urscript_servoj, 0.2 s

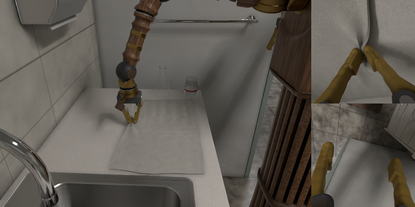R joints 117 2 58 107 110 55 -89, 363 26 257, -1 0 -100, 0 100 0, 100. L joints 111 71 -40 83 -118 29 46, 82 665 37, 8 -4 -100, 0 100 -4, 5. Torso joints 643. Camera -712 521 538, 88 6 -47, 6 -100 -1
servoj([2.0375, 0.0338, 1.0164, 1.8669, 1.9249, 0.9674, -1.5516]) # right
rq_move(0) # right
servoj([1.9312, 1.2381, -0.6901, 1.4477, -2.0549, 0.5148, 0.8111]) # left
rq_move(243) # left
set_torso([0.643])

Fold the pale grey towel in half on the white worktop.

servoj([2.0383, 0.0347, 1.0179, 1.8668, 1.9268, 0.9694, -1.5531]) # right
servoj([1.7905, 1.1698, -0.6592, 1.4533, -1.8967, 0.5958, 0.7385]) # left
rq_move(238) # left
